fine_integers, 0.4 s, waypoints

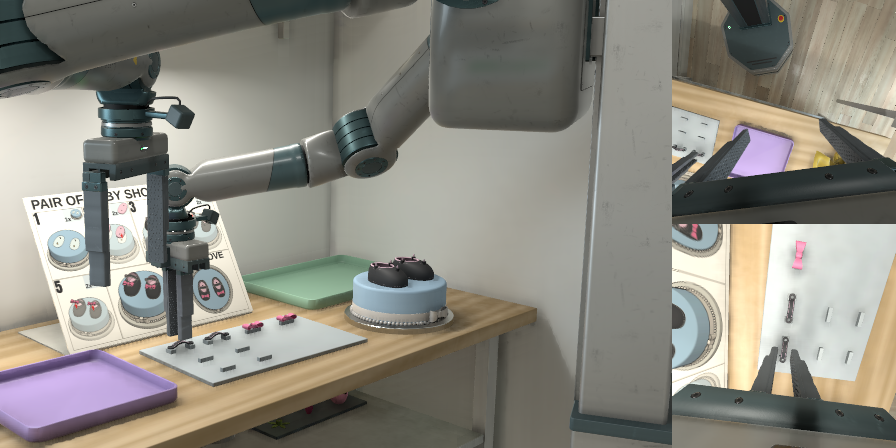R 650 -256 45, -3 1 -100, -89 45 3, 24. L 504 138 265, 0 0 -100, 0 100 0, 128. Base. Camera -131 1167 549, 32 -93 -19, -94 -33 2
65028,-25572,4501,16399,-26602,-329,2360,50384,13806,26526,9,-31392,-7,12800,0,0,0

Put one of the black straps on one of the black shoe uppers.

64977,-25653,3162,16310,-26631,-429,2360,50368,13765,26542,6,-31404,-8,12800,-6,-5,5
